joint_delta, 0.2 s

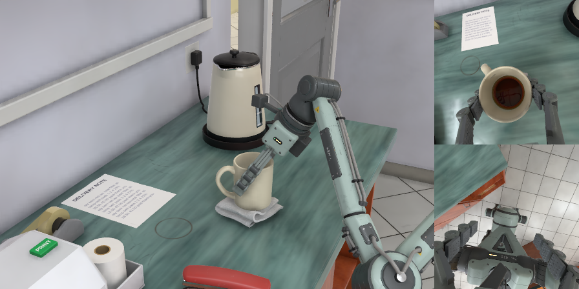R joints 153 15 -98 88 -29 102 -105, 332 27 330, 0 0 -100, 0 -100 0, 116. L joints -45 57 86 126 65 -108 37, 302 613 79, 37 38 -85, 72 -70 0, 77. Torso joints 286. Camera -591 962 614, 86 -27 -43, -30 -95 -1

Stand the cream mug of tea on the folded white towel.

R500501500501500499500500 L495490494507495509504485
